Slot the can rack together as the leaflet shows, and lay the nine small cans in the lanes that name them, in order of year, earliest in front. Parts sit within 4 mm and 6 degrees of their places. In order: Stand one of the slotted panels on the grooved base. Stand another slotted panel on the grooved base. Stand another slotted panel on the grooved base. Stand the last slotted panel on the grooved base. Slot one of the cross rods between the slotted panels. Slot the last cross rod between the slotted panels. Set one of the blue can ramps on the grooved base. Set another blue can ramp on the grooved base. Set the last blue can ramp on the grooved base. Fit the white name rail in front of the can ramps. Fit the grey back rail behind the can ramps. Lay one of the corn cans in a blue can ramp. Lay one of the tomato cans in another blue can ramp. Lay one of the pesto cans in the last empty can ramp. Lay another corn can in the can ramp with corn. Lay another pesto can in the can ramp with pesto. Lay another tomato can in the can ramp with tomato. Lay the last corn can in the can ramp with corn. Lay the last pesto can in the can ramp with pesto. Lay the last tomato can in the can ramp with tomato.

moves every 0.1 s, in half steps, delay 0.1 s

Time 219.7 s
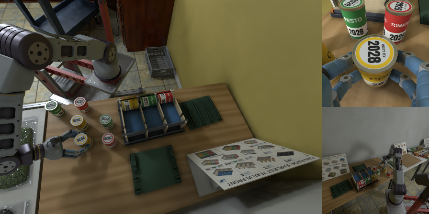C562 R432678294573556539547500412044t519470646i518530646m482530646r482470646e411585340

Rt500517495m500475492r500524493
R502502501i500476493m500476493r500523494
R502500501t500516496i500477493
R501496502m500477493r500522494
R501470502
R500440500
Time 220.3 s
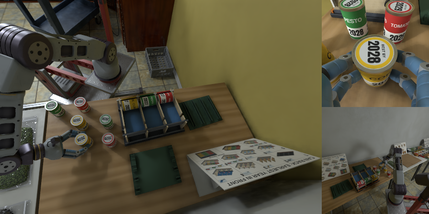C562 R432677294573556539547500412044t519470646i518530646m482530646r482470646e411584341

R502426499
R502434499t499515496i500478494m500478494r500522494
R502460499
R500486500r500521494
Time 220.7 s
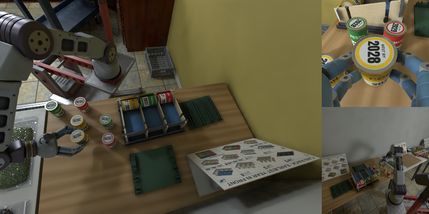C562 R432664294573556539547500412044t519470646i518530646m482530646r482470646e413579345

hold
hold
R512492507496502507500
R527486515490504517500
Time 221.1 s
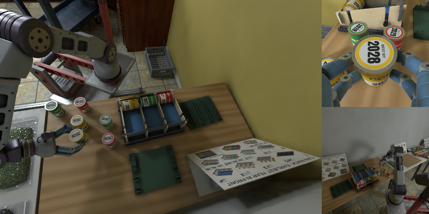C562 R433662294572558538547500411044t518470646i518530646m482530646r482470646e414577347

R540480522487506527500
R545478525486506529500
R548474528484506532500
R550474527482508532500
